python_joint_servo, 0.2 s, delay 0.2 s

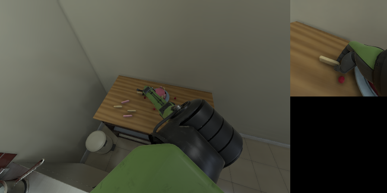R joints 17 24 51 -35 65, 552 -447 902, 26 15 -95, 51 -86 1, 6, tips 15 31 124, 16 60 125, 7 44 68, -10 41 60. Torso joints 944. Base. Camera 104 -50 1689, 42 -39 -82, -68 -73 0
arm.servo_j([0.294, 0.426, 0.892, -0.612, 1.135])
arm.gripper.move(0.006)
arm.move_thumb(0.015, 0.031, 0.124)
arm.move_index(0.016, 0.060, 0.125)
arm.move_middle(0.007, 0.044, 0.068)
arm.move_ring(-0.010, 0.041, 0.060)
torso.move(0.944)
base.move(0.000, 0.000, 0.000)

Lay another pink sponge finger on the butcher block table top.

arm.servo_j([0.214, 0.540, 1.204, -0.970, 1.020])
arm.gripper.move(0.013)
arm.move_thumb(0.015, 0.027, 0.124)
arm.move_index(0.015, 0.067, 0.125)
arm.move_middle(0.007, 0.043, 0.072)
arm.move_ring(-0.010, 0.040, 0.066)
